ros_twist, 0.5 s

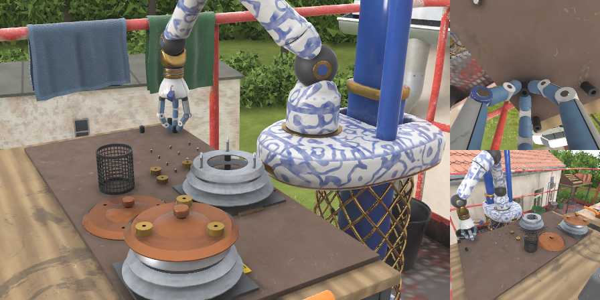R 308 -337 834, 1 0 -100, 50 -87 0, 12, tips 0 -15 147, 12 7 147, -12 7 147. Base. Camera 955 1092 1361, -46 -81 -36, -87 50 0

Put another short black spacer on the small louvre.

twist: {linear: {x: -0.001, y: 0.001, z: 0.032}, angular: {x: 0.00, y: 0.00, z: 0.00}}
gripper: {position: 0.000}
thumb: {thumb_x: 0.000, thumb_y: 0.020, thumb_z: -0.013}
index: {index_x: -0.027, index_y: -0.016, index_z: -0.020}
middle: {middle_x: 0.027, middle_y: -0.016, middle_z: -0.020}
cmd_vel: {linear: {x: 0.000, y: 0.000}, angular: {z: 0.000}}
